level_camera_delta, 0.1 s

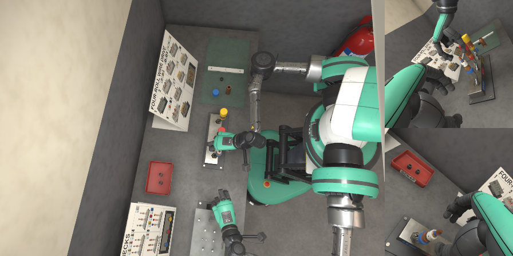R 68 1080 232, -5 100 5, -99 -6 14, 42, tips 15 18 124, 24 75 125, 7 75 126, -10 40 65, -21 39 59. L 77 1072 21, -10 91 40, 19 41 -89, 40, tips 15 -19 124, 24 -74 126, 6 -74 125, -10 -40 66, -22 -39 60. Base. Camera 1281, -5 96 29, 100 5 0

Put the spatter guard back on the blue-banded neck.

R502472522500500500501t500500500i500501500m500500500r500501500l500500499 L500500500t500500500i500500500m500500500r500500500l500500500 B500500500
